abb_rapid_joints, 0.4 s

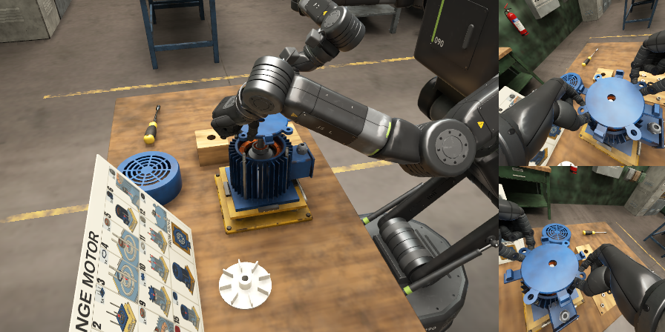R joints 91 13 -89 101 49 -103 135, 507 10 246, 25 24 -94, 71 -71 1, 5, tips 16 33 124, 15 61 125, 7 45 62, -10 43 56, -22 41 51. L joints 69 19 -36 61 75 -84 -13, 604 103 245, -23 -24 -94, -70 71 -1, 6, tips 15 -31 124, 16 -59 126, 6 -45 63, -10 -43 56, -22 -42 51. Torso joints 306. Base. Camera 720 755 702, -15 -76 -64, -98 20 -1
T_ROB_R: MoveAbsJ [90.9,12.6,-89.2,101.1,48.6,-103.2,135.2], vmax, fine, tool0;
T_ROB_R: g_MoveTo 5.2;
T_ROB_R: Set_thumb [15.7,32.9,123.9];
T_ROB_R: Set_index [15.4,61.2,124.9];
T_ROB_R: Set_middle [6.5,44.9,62.3];
T_ROB_R: Set_ring [-9.9,43.2,56.3];
T_ROB_R: Set_little [-21.6,41.4,50.9];
T_ROB_L: MoveAbsJ [68.5,19.4,-36.2,61.0,74.6,-83.6,-13.2], vmax, fine, tool0;
T_ROB_L: g_MoveTo 5.9;
T_ROB_L: Set_thumb [14.8,-31.1,124.2];
T_ROB_L: Set_index [15.9,-58.9,125.7];
T_ROB_L: Set_middle [6.3,-45.0,62.7];
T_ROB_L: Set_ring [-9.9,-42.7,55.9];
T_ROB_L: Set_little [-21.8,-42.1,50.7];
Set_torso [305.6];
Set_base [0.0,0.0,0.0];

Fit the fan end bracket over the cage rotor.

T_ROB_R: MoveAbsJ [88.4,12.8,-91.3,101.6,44.8,-101.3,136.4], vmax, fine, tool0;
T_ROB_R: g_MoveTo 0.0;
T_ROB_R: Set_thumb [18.1,48.9,118.8];
T_ROB_R: Set_index [18.5,46.2,119.9];
T_ROB_R: Set_middle [6.5,45.0,62.4];
T_ROB_R: Set_ring [-10.1,43.5,56.2];
T_ROB_R: Set_little [-21.3,41.4,50.8];
T_ROB_L: MoveAbsJ [65.3,20.4,-36.1,63.1,73.6,-81.1,-13.6], vmax, fine, tool0;
T_ROB_L: g_MoveTo 0.0;
T_ROB_L: Set_thumb [15.6,-47.8,119.1];
T_ROB_L: Set_index [18.6,-42.1,118.6];
T_ROB_L: Set_middle [6.2,-45.0,63.5];
T_ROB_L: Set_ring [-10.1,-43.2,56.5];
T_ROB_L: Set_little [-21.4,-42.2,50.6];
